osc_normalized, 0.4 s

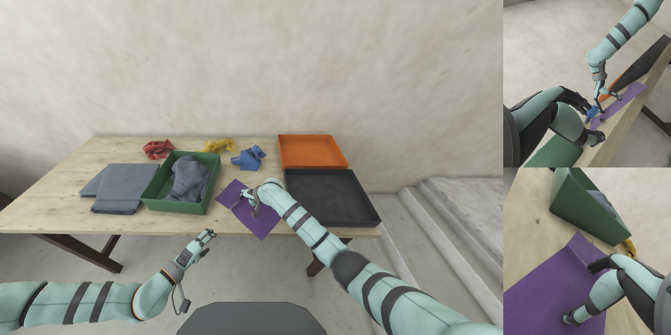R 518 12 811, 2 1 -100, 73 69 2, 81, tips 14 -7 103, 18 89 104, 4 90 105. L 337 139 861, 60 -38 -71, -60 37 -71, 44, tips 13 -11 105, 18 -67 106, 3 -68 105. Base. Head 0 40. Camera 114 1 1428, 72 0 -70, 0 -100 0

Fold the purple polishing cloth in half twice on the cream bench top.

[0.000, 0.000, 0.000, 0.000, 0.000, 0.000, -1.00, -0.008, 0.003, -0.001, 0.000, 0.000, 0.000, 0.003, 0.000, 0.000, 0.000, 0.000, 0.000, 0.000, 0.000, 0.000, -0.09, 0.000, 0.000, 0.000, 0.000, 0.000, 0.000, 0.000, 0.000, 0.000, 0.000, 0.000, 0.000, 0.000, 0.000]
